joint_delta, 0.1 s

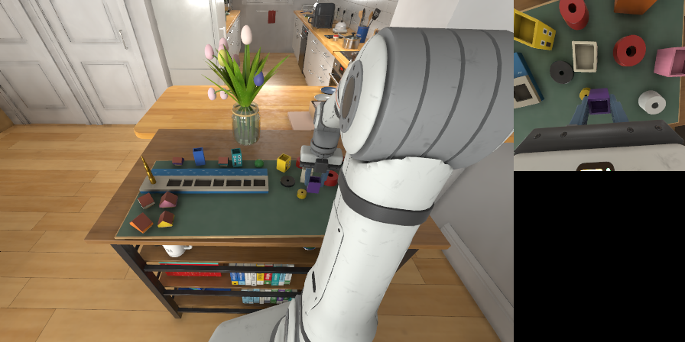R joints 25 6 119 0 55 -2, 424 -173 73, 0 0 -100, -40 -92 0, 35. Torso joints 455. Base. Head -15 42. Camera 4 128 553, 72 -19 -67, -26 -97 0

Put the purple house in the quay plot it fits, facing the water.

R438493492499516647490 B500500500
